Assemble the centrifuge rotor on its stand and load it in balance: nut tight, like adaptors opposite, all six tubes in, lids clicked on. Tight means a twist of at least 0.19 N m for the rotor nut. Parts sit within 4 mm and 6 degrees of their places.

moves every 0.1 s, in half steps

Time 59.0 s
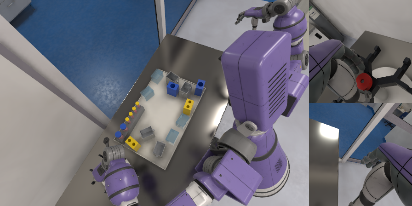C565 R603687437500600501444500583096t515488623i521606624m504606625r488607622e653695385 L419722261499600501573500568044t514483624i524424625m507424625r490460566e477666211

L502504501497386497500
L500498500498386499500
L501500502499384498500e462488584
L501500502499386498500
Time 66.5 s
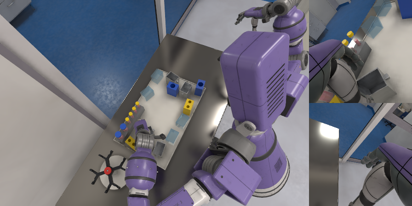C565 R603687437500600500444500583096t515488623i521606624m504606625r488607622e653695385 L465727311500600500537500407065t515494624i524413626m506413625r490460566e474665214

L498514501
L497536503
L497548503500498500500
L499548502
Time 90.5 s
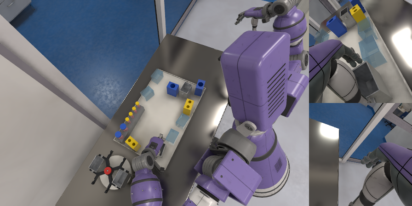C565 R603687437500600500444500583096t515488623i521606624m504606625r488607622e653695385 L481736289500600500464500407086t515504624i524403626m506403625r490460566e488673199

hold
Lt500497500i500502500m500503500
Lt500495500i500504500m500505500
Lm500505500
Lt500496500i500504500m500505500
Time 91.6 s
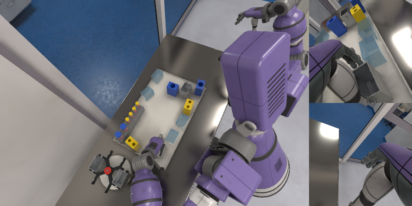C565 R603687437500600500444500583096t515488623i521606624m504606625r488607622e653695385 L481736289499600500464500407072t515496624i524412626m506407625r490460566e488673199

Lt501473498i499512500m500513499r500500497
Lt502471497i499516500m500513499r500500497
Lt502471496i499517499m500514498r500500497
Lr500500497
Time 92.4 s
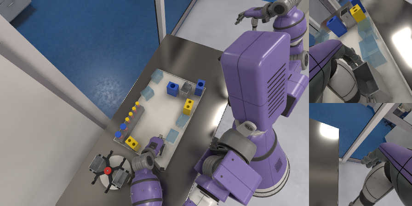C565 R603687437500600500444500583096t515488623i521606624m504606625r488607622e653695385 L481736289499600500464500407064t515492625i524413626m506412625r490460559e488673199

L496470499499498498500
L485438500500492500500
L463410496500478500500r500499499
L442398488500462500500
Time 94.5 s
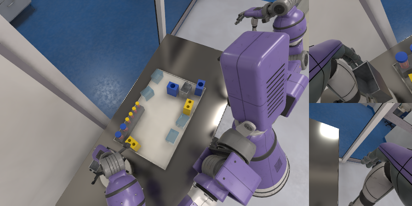C565 R603687437500600500444500583096t515488623i521606624m504606625r488607622e653695385 L427703278500600500588500453064t515492625i524413626m507412625r490458556e485668202

L495506506495500491500
L494508508492500486500
L495510506492498486500
L497510503
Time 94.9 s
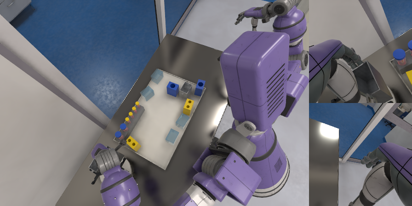C565 R603687437500600500444500583096t515488623i521606624m504606625r488607622e653695385 L427705279509599494588489454064t515492625i524413626m507412625r490458556e481666206

L498510501499500498500
L496508501
L494506502
L494508502
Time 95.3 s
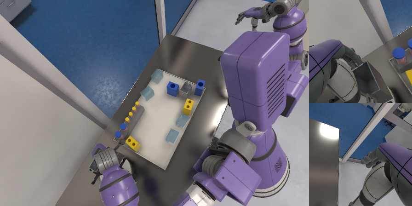C565 R603687437500600500444500583096t515488623i521606624m504606625r488607622e653695385 L426707279510599494588489454064t515492625i524413626m507412625r490458556e481666206

L498510501
L501508498501500502500
L507506496504500507500
L509506495505500509500
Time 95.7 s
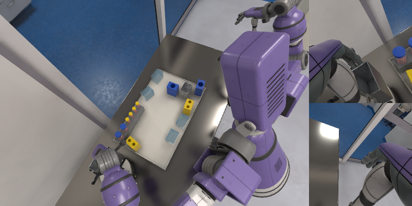C565 R603687437500600500444500583096t515488623i521606624m504606625r488607622e653695385 L426709279508600495588491453064t515492625i524413626m506412625r490458556e482667205

L507504496504500507500
hold
L502500499
hold
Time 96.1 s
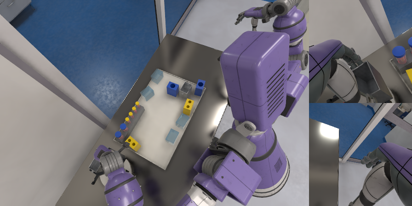C565 R603687437500600500444500583096t515488623i521606624m504606625r488607622e653695385 L427710278505600497588494453064t515492625i524413626m506412625r490458556e483668203

hold
L505522496504500505500
L511544495505500511500
L510554493505500509500
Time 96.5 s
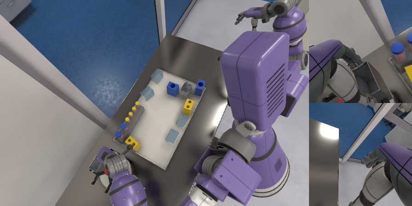C565 R603687437500600500444500583096t515488623i521606624m504606625r488607622e653695385 L428716278500600499588500453064t515492625i524413626m507412625r490458556e486670201

L505550496
L502540499
L500524500
L500510500
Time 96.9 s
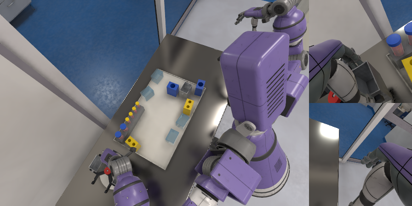C565 R603687437500600500444500583096t515488623i521606624m504606625r488607622e653695385 L428723277500600500588500453064t515492625i524413626m506412625r490458556e487671200

L500502500
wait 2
Lt501485499i500508500m500507499
L500498500t500499500i500500501m500501500
L498496501t500501500i500499500m500499500
L500490500t500501500i500499500m500499500
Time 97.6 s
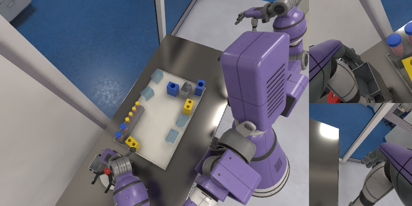C565 R603687437500600500444500583096t515488623i521606624m504606625r488607622e653695385 L428723277500600500588500453068t515494624i524411626m506411625r490458556e487671200

L503468503500502500500t500501500i500498500m500498500
L509450510500504500500t500502500i500497500m500497500
L525454528500510500500t500508500i500494500m500494500r500501504
L544470550500516500500t500506500i500496500m500497500r500501505
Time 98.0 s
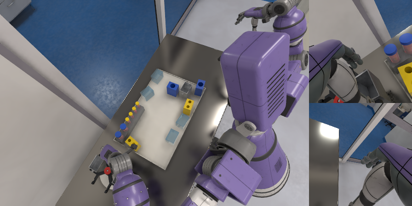C565 R603687437500600500444500583096t515488623i521606624m504606625r488607622e653695385 L432714281499600500586501449077t515499625i524406626m507406625r490459558e486670200

L565488572500526500500i500499500r500501505
L582502586499534498500r500501506
L591508596499540498500
L589508595500542500500e457478546
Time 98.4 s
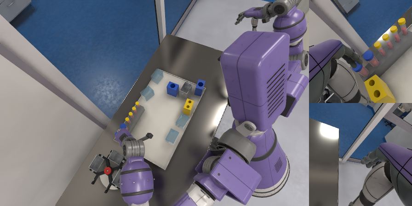C565 R603687437500600500444500583096t515488623i521606624m504606625r488607622e653695385 L449714300499600500570500428079t515501625i524406626m507406625r490460565e480668206

L586510593500546500500r500500501e456472555
L586510593502548499500r500500501e457472565
L590512592501550498500e457478571
L592510594499552498500e456474582
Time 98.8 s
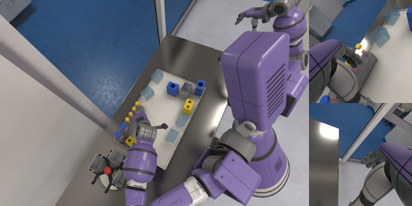C565 R603687437500600501444500583096t515488623i521606624m504606625r488607622e653695385 L468716320499600500540500408079t515501625i524406626m507406625r490460566e471662220

L591512594500552500500
L587512595502550499500
L584512594501550498500e471488613
L585510596501552498500e479488619
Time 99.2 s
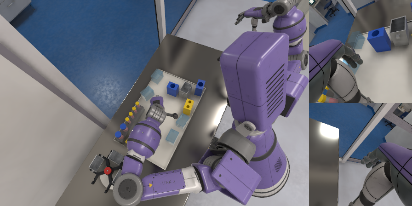C565 R603688437500600500444500583096t515488623i521606624m504606625r488607622e653695385 L487719340500600499503499400079t515501625i524406626m507406625r490460566e463658243

L585508596502550499500e490488622
L587506597502548499500
L587510595499544498500
L584508594501542498500
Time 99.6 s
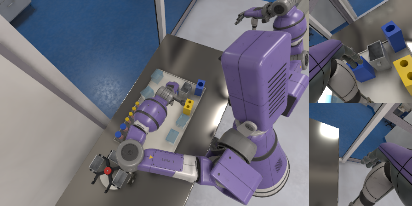C565 R603688437500600500444500583096t515488623i521606624m504606625r488607622e653695385 L504721357500600499473499404079t515501625i524406626m507406625r490460566e463656270

L584506594502538499500e527510619
L578514587502532499500e535514611
L560524568502524499500e531522583
L541528546502514499500
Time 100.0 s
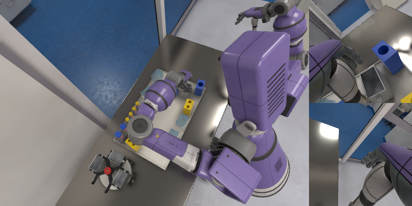C565 R603687437500600501444500583096t515488623i521606624m504606625r488607622e653695385 L520723376500600499450499414079t515501625i524406626m507406625r490460566e470660293

L519522522502506499500
hold
hold
hold
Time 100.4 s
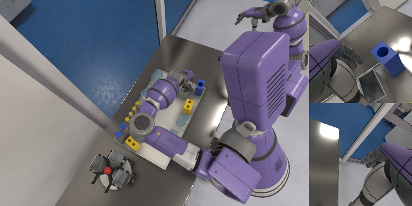C565 R603687437500600501444500583096t515488623i521606624m504606625r488607622e653695385 L523726378500600500447500415079t515501625i524406626m507406625r490460566e471662297

L497522503t500503500i500497500m500497500
L495544504
L497548503
L499542502
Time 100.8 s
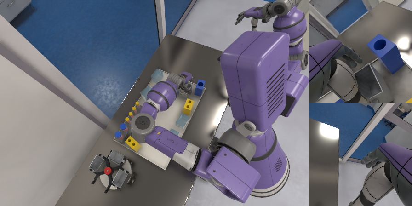C565 R603687437500600500444500583096t515488623i521606624m504606625r488607622e653695385 L522734379500600500447500415085t514504624i524403626m507403625r490460566e471666297

L500524500
L500508500
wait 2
Lt501495500i500503500m500505500
hold
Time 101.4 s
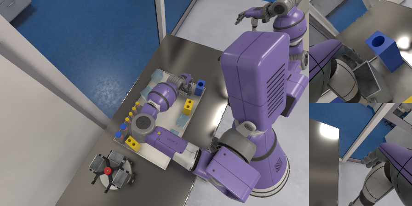C565 R603687437500600500444500583096t515488623i521606624m504606625r488607622e653695385 L522736379500600500447500415080t515501625i524405626m507406625r490460566e472668298

Lt500496500m500505500
Lt500496500i500502500m500505500
Lt500496500i500502500m500505500
Lt500496500i500503500m500505500
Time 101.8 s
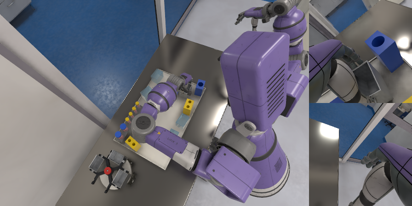C565 R603687437500600500444500583096t515488623i521606624m504606625r488607622e653695385 L522736379500600500447500415069t515495625i524409626m507412626r490460566e472668298

Lt500496500m500505500
Lt500499500i500502500m500500499
Lt500501500i500503500
hold
Li500503500
Lm500500501
Li500503500
Lt500490500m500505500r500500499
Lt501478499i499508500m500511499r500500497
Lt502470496i499513499m499515497
Lt502472497r500500497
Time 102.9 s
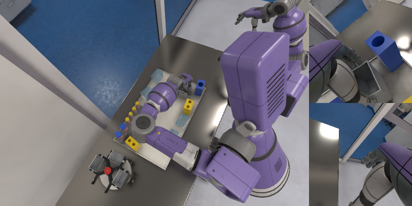C565 R603687437500600500444500583096t515488623i521606624m504606625r488607622e653695385 L522736379500600500447500415064t515493625i524413626m506413625r490460564e472668298

Lt501470496i499515499m499516497r500500497
hold
Lr500500497
L498482499
